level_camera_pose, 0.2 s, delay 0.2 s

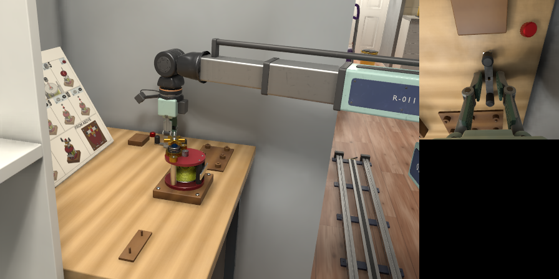R -94 450 1128, 0 100 0, 24 0 97, 25. Base. Camera 466, 2 36 93, 100 -4 0
R477613532500600500524500597025 B500500500

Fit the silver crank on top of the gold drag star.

R477613532500600500524500597009
